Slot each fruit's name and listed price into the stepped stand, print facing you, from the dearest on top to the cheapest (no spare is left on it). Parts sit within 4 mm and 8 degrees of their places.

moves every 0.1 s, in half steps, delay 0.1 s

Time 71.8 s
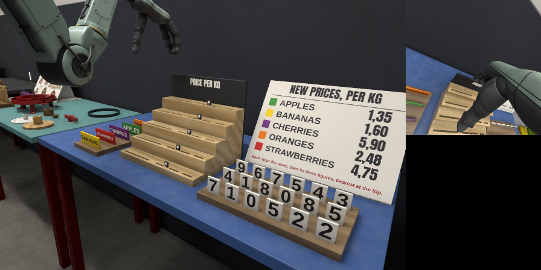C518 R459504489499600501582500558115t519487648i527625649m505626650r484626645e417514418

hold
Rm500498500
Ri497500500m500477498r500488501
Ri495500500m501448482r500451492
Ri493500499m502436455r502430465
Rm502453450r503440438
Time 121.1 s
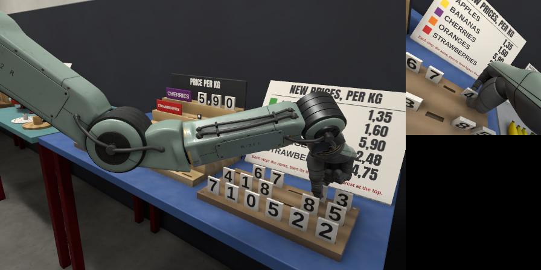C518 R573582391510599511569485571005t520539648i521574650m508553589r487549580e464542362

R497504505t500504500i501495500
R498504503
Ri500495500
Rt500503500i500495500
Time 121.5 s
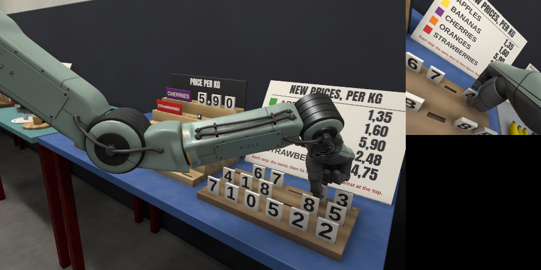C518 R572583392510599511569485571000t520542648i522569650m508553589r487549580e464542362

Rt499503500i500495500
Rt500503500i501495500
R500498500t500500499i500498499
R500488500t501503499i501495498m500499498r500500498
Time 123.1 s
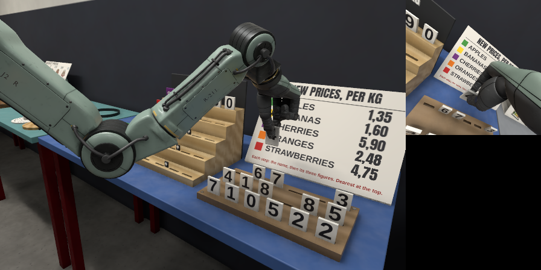C518 R543551420510599511570485570000t520544648i522565650m508553582r487550573e453552377

R424466575
R424470575499500502500
R423474577
R423474577499500502500
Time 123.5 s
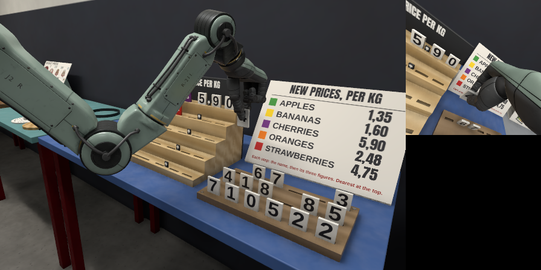C518 R526544437510599510570486570000t519544648i522565650m508553582r487550573e447555387

R423474577
R421482576498500503500
R421488576
R421490576
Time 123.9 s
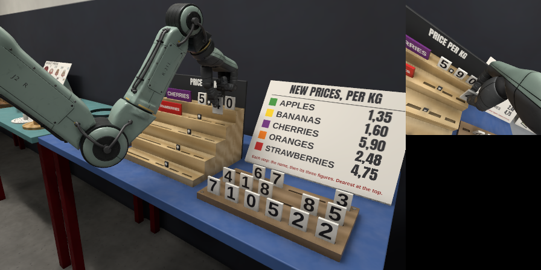C518 R508540454509599509571488569000t519544648i522565650m508553582r487550573e441556398

R423490573
R434498563499502502500
R448510551
R470524531t502504499m500500499
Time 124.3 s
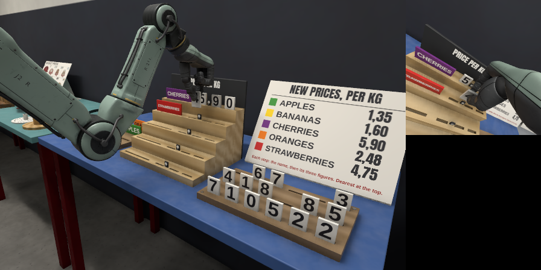C518 R493540468508599508572488569000t519544648i522565650m508553582r487550573e433557406

R490534513502498501500
R501530503
R503518499
R501508498
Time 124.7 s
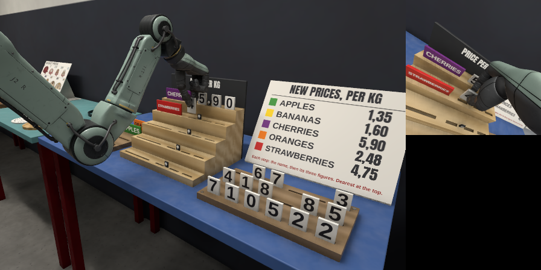C518 R492545470508599509571488569000t520544648i522565650m508553581r487550573e430560405

hold
hold
R504510500499494502500
R507518500498490503500
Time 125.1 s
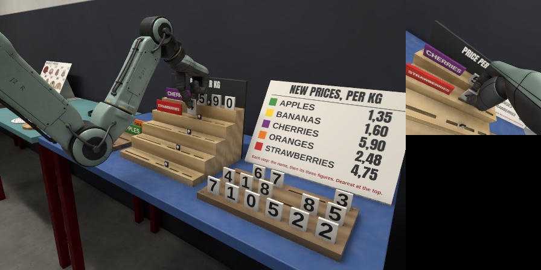C518 R493547470507599509570489571000t520544648i522565650m508553581r487550573e430560404

R505518499
R501516498500498500500
R498516499
R500516500
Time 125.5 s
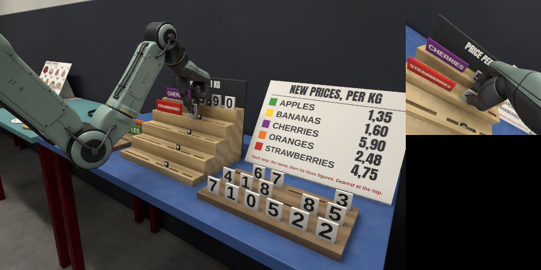C518 R493551469506599508568490573000t520544648i522565650m508553581r487550573e429561402

R501512498
R501508498
hold
hold
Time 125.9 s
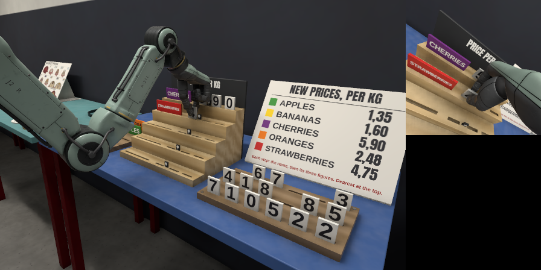C518 R493552469506599508568490573000t521544648i522565650m508553581r487550573e428562401

Rt500503499i500497499
R500504500t500501500i500499500
Rt500499500i500501500
R501502498
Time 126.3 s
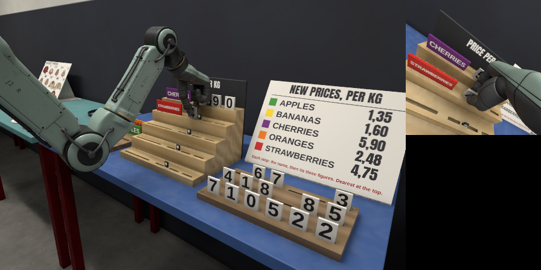C518 R493553469506599508568490573000t520544648i522566651m508553581r487550573e428562401

R501500498t500499500i500501500
R499498497t500499500i500501500
R498484499t500497500i499503500
R500468500t500495500i499508499m500500502r500499502
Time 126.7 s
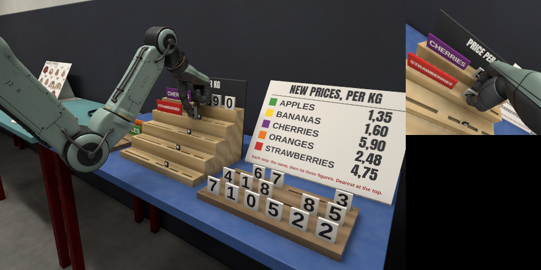C518 R493552469506599508568490573000t520542648i522568651m508553581r487550573e428562401

R500458496r500499504
R502460485t499498500i499505500m500500503r500499505
R507476462m500500503r500500504
R512498437500500500500r500500503
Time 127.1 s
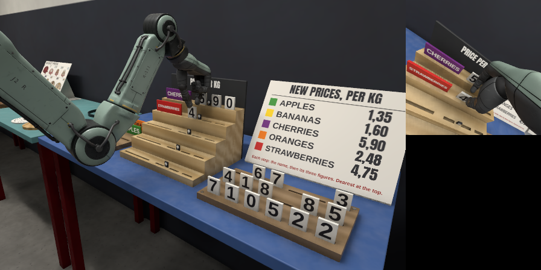C518 R494544465506599508568490573006t520538648i521575650m508553584r487549578e433559402

R521514419501500498500i500499500m500500503
R524526410m500500503
R523530409
R522532410501502498500m500500502
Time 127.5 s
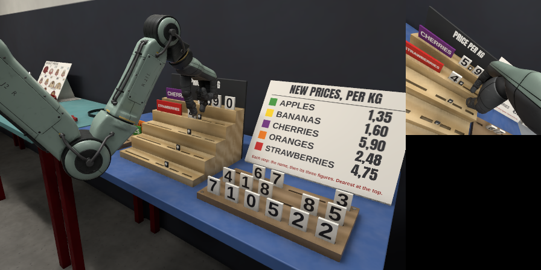C518 R499548446507599509568488573006t519538648i521574650m508553588r487549579e432564390

R522534410m500500502
R523536411
R522538410500500500500
R521538407501500498500
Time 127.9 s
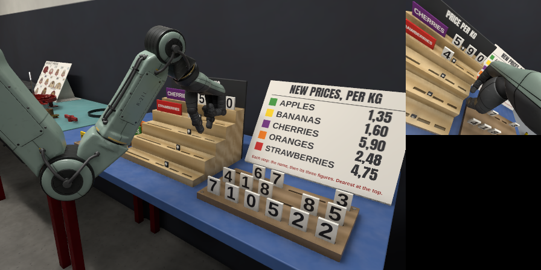C518 R504556425508599510568487572006t519538648i521574650m508553589r487549579e428569378

R517542410
R517546414500502500500
R517554422500502500500
R515560432
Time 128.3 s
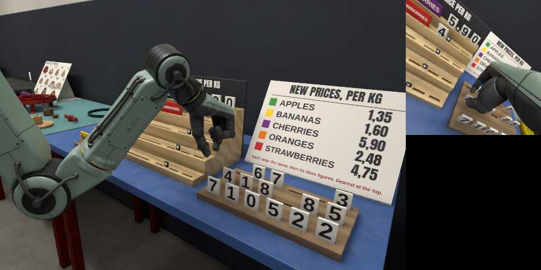C518 R508567406509599511568485571006t519538648i521574650m508553589r487549579e421573368

R509564454
R503564476501500498500
R501552491
R498534496
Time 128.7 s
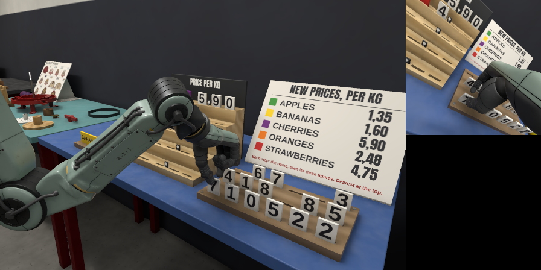C518 R509580400510599512568484571006t519538648i521574650m508553589r487549579e414575365

R498516499
hold
hold
R498502499t500501500i500498500
R498504496t500504500i501495500
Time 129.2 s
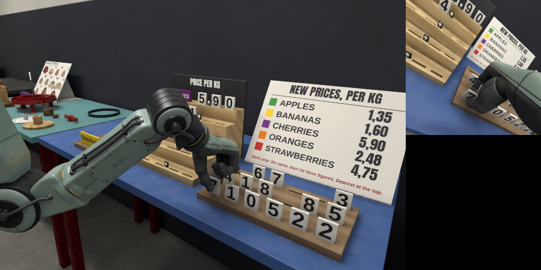C518 R509582399510599512568484571006t519538648i521574650m508553589r487549579e412576365

hold
Rt500504500i501495500
Rt500504500i500495500
Ri500495500
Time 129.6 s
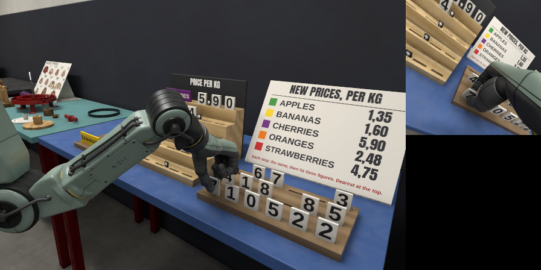C518 R509583399510599512568484571000t520542648i522568650m508553589r487549579e412576365

Rt500504500i501495500
R500498500t500501499i500497499
R500488500t501504499i501496498m500500497r500500498
R500472500m500499496r500500496
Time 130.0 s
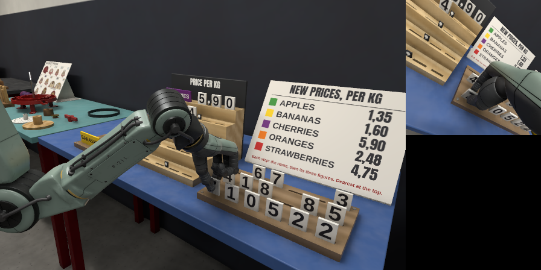C518 R508582399510599512568485571000t519543649i522565651m508553589r487549579e412576365

R499452506t501506499i501495499
R497434517t500505499m500500496r500500497
R493426538499500502500r500501497
R490422559
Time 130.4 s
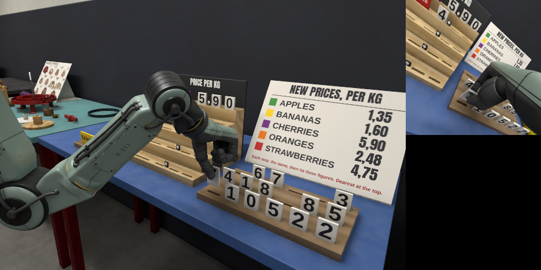C518 R508570402510599512568484571000t520544649i522565651m508552584r487549575e420573367

R489430573499502502500m500500498
R492438579
R496446584499502502500
R500450589
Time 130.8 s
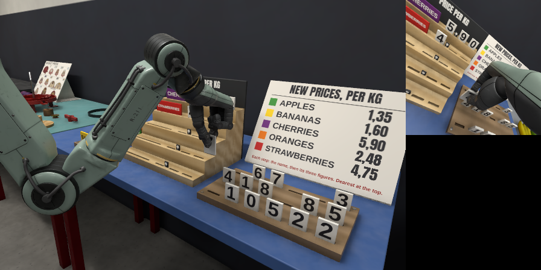C518 R506555418509599511569486571000t519544649i522565651m508552582r487550573e430568376

R501454592
R498458592500500500500
R495462593500502500500
R493466592499502502500
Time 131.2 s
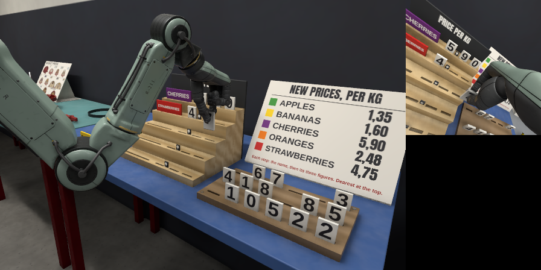C518 R506546438509599510570487570000t519544649i522565651m508552582r487550573e437562389

R492474586
R493484577
R497502555
R500520531
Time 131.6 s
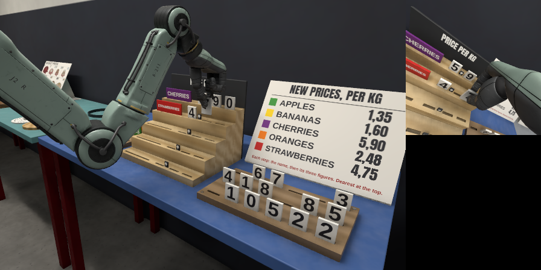C518 R504541457508599509571489570000t519544649i522565651m508552582r487550573e438557399

R503522511
R502516501
R500508500500502500500
hold
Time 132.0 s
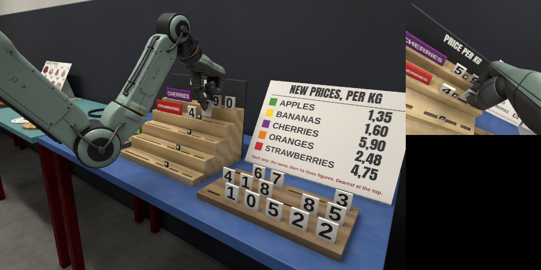C518 R505545459508599509571488569000t519544649i522565651m508552582r487550573e436558399

hold
hold
R503510502499502502500
R506520506498504503500t502505498r500500499
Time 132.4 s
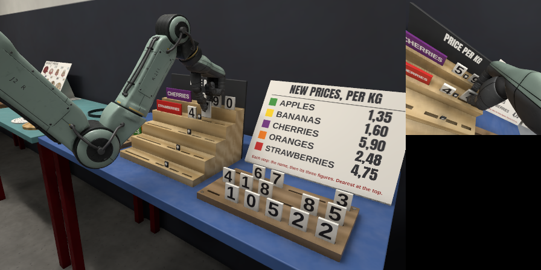C518 R505546459508599508572489569000t519544649i522565651m508552582r487550573e436558399

R504520505
R501516503
R500516500
R500518500
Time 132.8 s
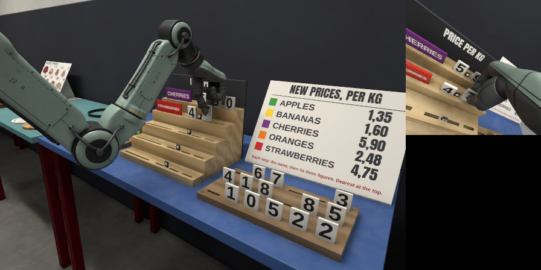C518 R505549460506600508573490568000t520545648i522565651m508552582r487550572e435559399

R500516500
R500508500
hold
R498500499
